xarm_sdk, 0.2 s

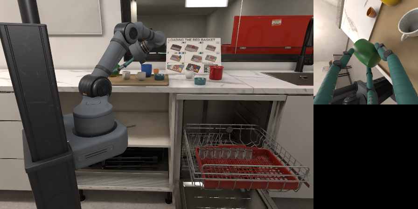R 330 431 808, -67 54 -51, 74 54 -40, 76. Base. Camera -113 -624 958, 55 77 -33, 81 -58 0
arm.set_servo_cartesian([330.2, 431.5, 807.7, -141.8, -49.7, 94.8])
arm.set_gripper_position(508)
base.move(0.0, 0.0, 0.0)

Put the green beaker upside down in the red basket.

arm.set_servo_cartesian([341.4, 387.2, 820.4, -155.2, -45.4, 105.0])
arm.set_gripper_position(446)
